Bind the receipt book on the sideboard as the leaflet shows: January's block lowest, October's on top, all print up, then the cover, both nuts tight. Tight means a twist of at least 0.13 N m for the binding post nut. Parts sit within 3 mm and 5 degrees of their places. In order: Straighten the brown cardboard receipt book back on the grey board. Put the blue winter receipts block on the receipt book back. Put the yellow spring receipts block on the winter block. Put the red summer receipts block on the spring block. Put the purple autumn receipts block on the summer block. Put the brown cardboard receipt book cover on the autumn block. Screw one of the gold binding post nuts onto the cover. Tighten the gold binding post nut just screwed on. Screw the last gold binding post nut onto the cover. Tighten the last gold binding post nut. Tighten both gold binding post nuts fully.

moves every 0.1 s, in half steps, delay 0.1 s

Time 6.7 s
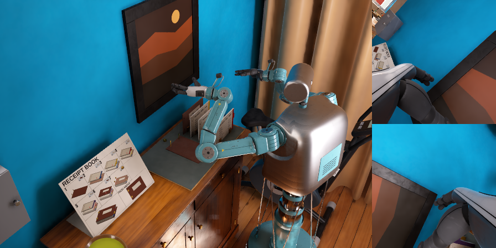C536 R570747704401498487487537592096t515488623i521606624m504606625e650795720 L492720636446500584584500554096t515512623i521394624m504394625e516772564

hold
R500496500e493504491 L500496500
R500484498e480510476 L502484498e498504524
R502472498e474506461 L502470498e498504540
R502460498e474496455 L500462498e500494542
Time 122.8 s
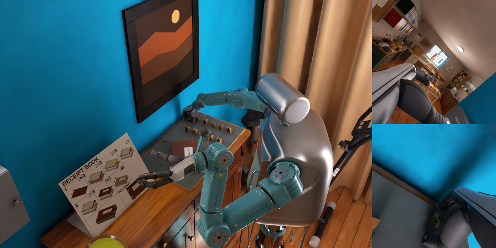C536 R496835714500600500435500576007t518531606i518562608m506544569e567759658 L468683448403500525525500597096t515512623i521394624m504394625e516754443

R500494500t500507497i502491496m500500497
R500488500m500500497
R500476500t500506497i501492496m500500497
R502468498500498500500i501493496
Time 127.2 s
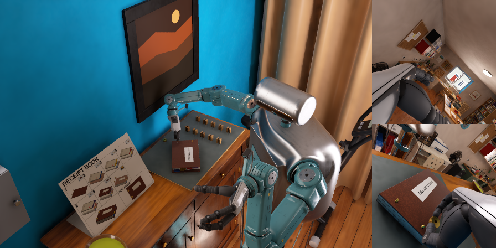C536 R479817649500600500510500400007t518531607i518562608m506545563e537750652 L505683409401500490490500599096t515512623i521394624m504394625e552754421

hold
hold
hold
R504512502
R508522503500502500500
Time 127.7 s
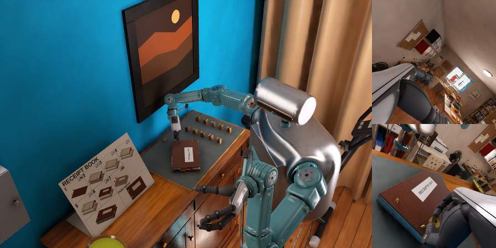C536 R479818649500600500510500400007t518531607i518562608m506545563e537751652 L505683409401500490490500599096t515512623i521394624m504394625e552754421

R506526503
R502524502
R500520500
R500514500
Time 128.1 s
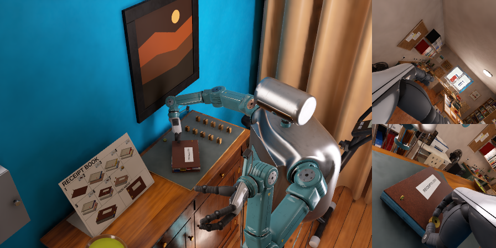C536 R480823649500600499509499400007t518531607i518562608m506545563e537753651 L505683409401500490490500599096t515512623i521394624m504394625e552754421

R500510500
R500508500
R500504498502506500500
R500504498502518500500
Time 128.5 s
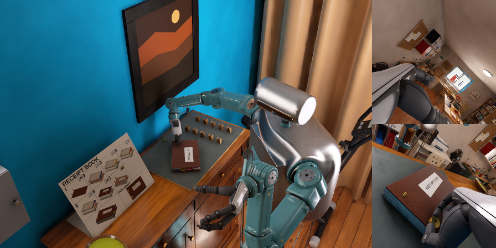C536 R480825649500600500508500400008t518531607i518562608m506545563e537753651 L505683409401500490490500599096t515512623i521394624m504394625e552754421

R500504498500552500500i501494498
R498504498500588500500t500505497
R498502498500608500500t500506497i501494498
R498498498498610500500i501494498
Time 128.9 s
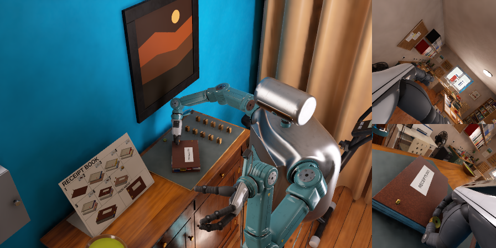C536 R480825649500600501464501407006t518531606i518560607m506545563e550745660 L505683409401500490490500599096t515512623i521394624m504394625e552754421

R500498500498592502500
R498498500498570502500t500504499i501496499
R500500502500560500500t500503499
R500500502500554500500t499502499i500497499
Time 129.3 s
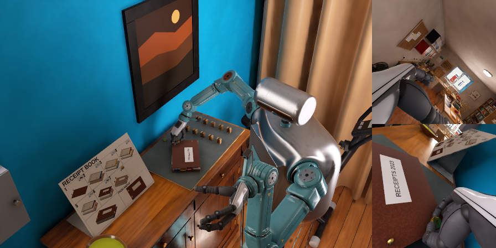C536 R480825649501600500416501446005t518532606i518560608m506545563e556733663 L505683409401500490490500599096t515512623i521394624m504394625e552754421

R498500500500542502500t500501499i500498499m500500502
R498500502500532502500m500499503
R500500502500526500500t500499500i500498499m500499504
R500500500500524500500m500499504
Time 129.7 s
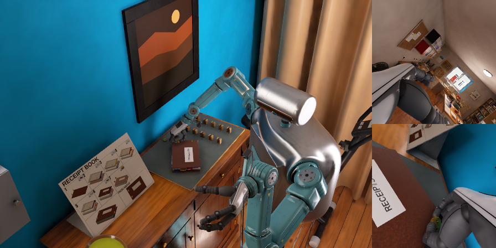C536 R480825649500600500404500472005t518532606i518561608m506544565e556729663 L505683409401500490490500599096t515512623i521394624m504394625e552754421

R500500500500524500500m500500504
R500500500498526500500t500501499m500500502
R500500502498526500500
R500500502500526500500
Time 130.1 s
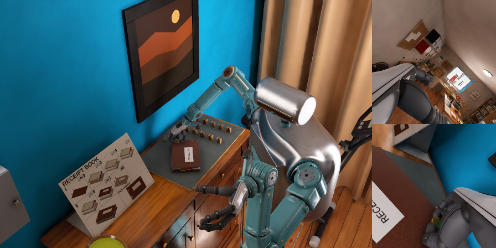C536 R480825648500600500401500489005t518532606i518560608m506544569e557729663 L505683409401500490490500599096t515512623i521394624m504394625e552754421

R500500502502530500500
R500500504500552500500
R500500504500574500500
R500500504500592500500m500500499
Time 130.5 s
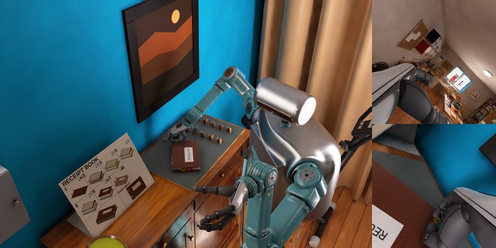C536 R480825648500600500402500520005t518532606i518560608m506544569e557732664 L505683409401500490490500599096t515512623i521394624m504394625e552754421

R498500504500602500500t500501500i500498499
R498500502502608500500i500498499e462566482
R500498502502612500500
R502498502502612500500i500498500
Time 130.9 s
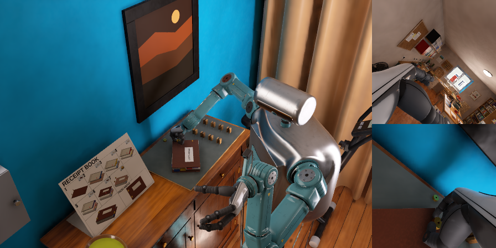C536 R479825649500600500442500581004t518533606i518559608m506544568e549745660 L505683409401500490490500599096t515512623i521394624m504394625e552754421

R504500502500612500500t500500501i500501500m500500507
R504500500500588498500i500502500
R504500498502544498500
Ri500501500
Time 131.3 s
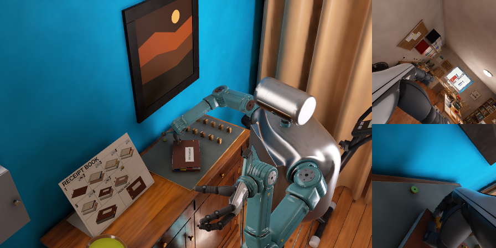C536 R479825649500600499507501600004t518533606i518561608m507543574e541755653 L505683409401500490490500599096t515512623i521394624m504394625e552754421

hold
R502500500500500500500
hold
hold
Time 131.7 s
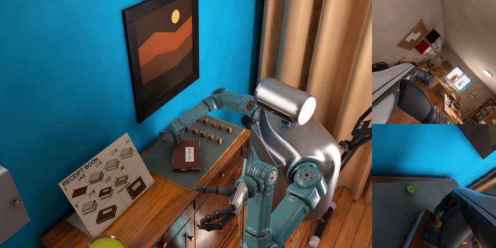C536 R479825649499600500509500600005t518533607i518562608m506544575e540755653 L505683409401500490490500599096t515512623i521394624m504394625e552754421

Ri499499499
hold
Rt500499500i499501499
R502496500t499493501i498507499
R502494500500498500500t499492500i498509499
R502488500500494500500i498509499
R502484500500488500500i499503500
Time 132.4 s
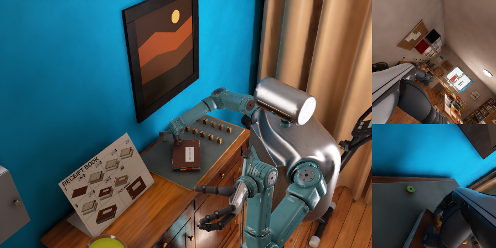C536 R480824649500600500508500600014t517527607i517568607m506544575e541755653 L505683409401500490490500599096t515512623i521394624m504394625e552754421

R504486502500478500500i500499501
R507490507500468500500
R509494507500442500500
R507498507500414500500
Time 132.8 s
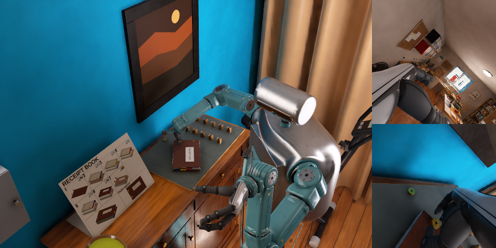C536 R481822650500600500488500599016t517525607i517569608m506544575e546748658 L505683409401500490490500599096t515512623i521394624m504394625e552754421

R508500505498398498500
R506500505498394498500
R502500502498394500500
R500498500498394502500
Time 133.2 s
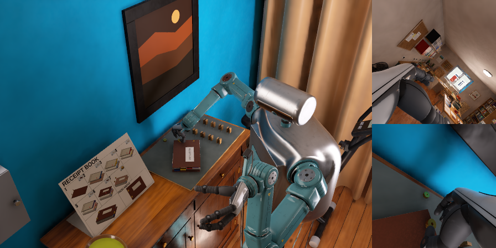C536 R482822651501600500425500566016t517525607i517569608m506544575e556733663 L505683409401500490490500599096t515512623i521394624m504394625e552754421

R500498500498412502500
R500500502500436500500
R498500502500450500500
R498500500498454500500
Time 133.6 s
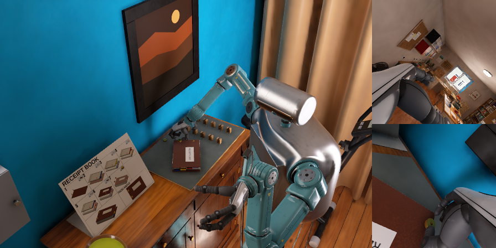C536 R482822651501600500401500514016t517525607i517569608m506544575e559726664 L505683409401500490490500599096t515512623i521394624m504394625e552754421

R500500500498456500500
R500500500500466500500
R498498502500478502500e486490495
R498500500500482500500
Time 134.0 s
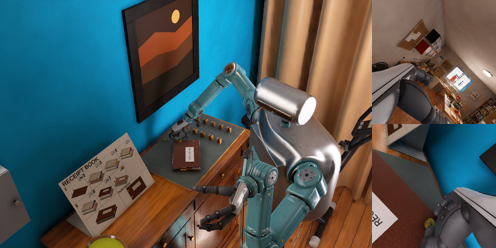C536 R482822651501600500401501486016t517525607i517569608m506544575e556723663 L505683409401500490490500599096t515512623i521394624m504394625e553754421

R500500500500482500500
R502502502500482500500
R500500500500482500500
R500500496500482500500
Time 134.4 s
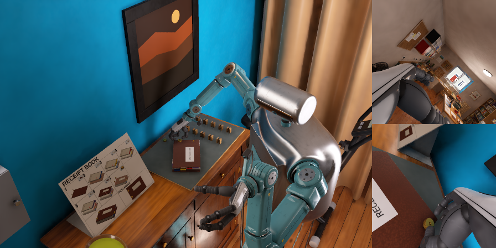C536 R482822651500600500403500474016t517525607i517569608m506544575e558726664 L505683409401500490490500599096t515512623i521394624m504394625e553754421

R500500498500482500500
R500500500500482500500
R500500500500482500500
R500500500500482500500
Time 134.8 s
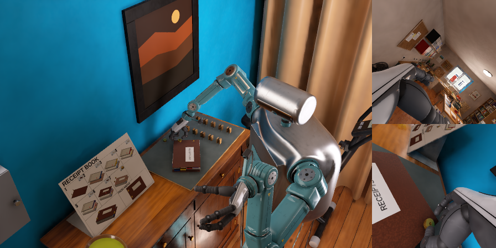C536 R481821651500600500408500462016t517525607i517569608m506544575e558729664 L505683409401500490490500599096t515512623i521394624m504394625e553754421

R498500500500478500500
R498502498500454500500
R498500498500424500500
R498500498500404500500
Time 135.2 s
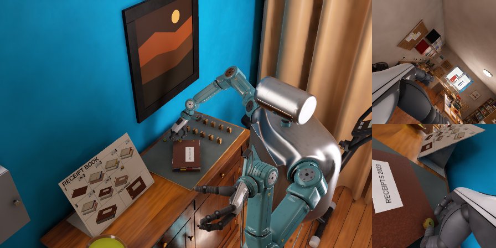C536 R481822651500600500421500438016t517525607i517569608m506544575e556734663 L505683409401500490490500599096t515512623i521394624m504394625e553754421

R500500500500396500500
R500502500500394500500
R502502498502396498500
R502500498502424498500
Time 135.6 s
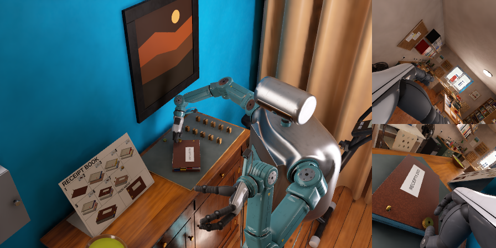C536 R481822650499600499485499401016t517525607i517569608m506544575e542749655 L505683409401500490490500599096t515512623i521394624m504394625e553754421

R500498500502466498500
R502500500502492498500
R502502500
hold
